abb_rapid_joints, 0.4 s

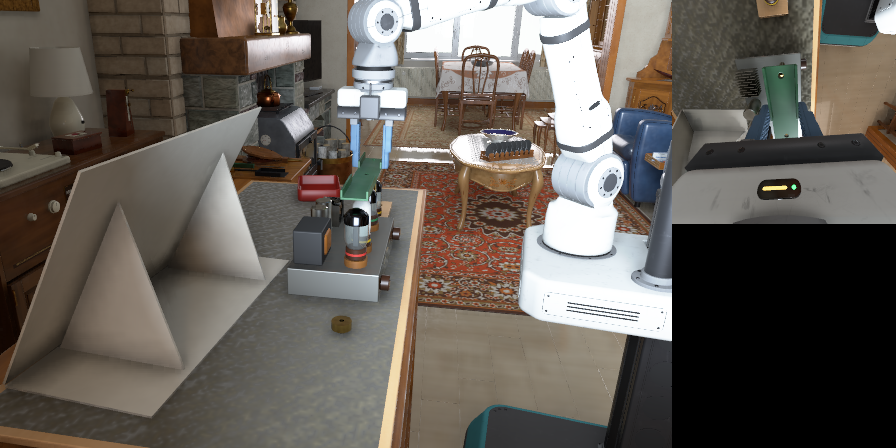R joints -44 18 87 -1 75 -55, 443 361 1110, 1 -1 -100, -99 -14 -1, 39. Torso joints 455. Camera 201 1258 1333, 30 -89 -34, -95 -32 0
MoveAbsJ [-43.6,18.0,87.2,-0.7,74.8,-54.5], vmax, fine, tool0;
g_MoveTo 39.4;
Set_torso [455.0];

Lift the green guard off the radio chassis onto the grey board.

MoveAbsJ [-43.6,17.7,85.5,-0.6,76.8,-54.6], vmax, fine, tool0;
g_MoveTo 30.1;
